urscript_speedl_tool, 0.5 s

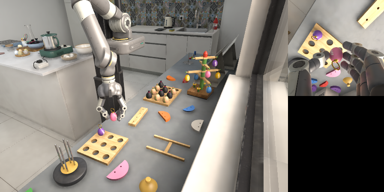R -172 512 756, 2 99 -11, 98 0 20, 33, tips 0 -29 175, 30 25 178, 0 27 178, -30 25 178. Base. Camera 1451, -2 48 88, 100 3 0

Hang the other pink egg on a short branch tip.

speedl(in_tool([0.101, 0.184, -0.066, -0.01, 0.07, -0.14]), a=5)
rq_move(225)
set_thumb([0.000, 0.000, 0.000])
set_index([0.000, 0.000, 0.000])
set_middle([0.000, 0.000, 0.000])
set_ring([0.000, 0.000, 0.000])
set_base([0.000, 0.000, 0.000])
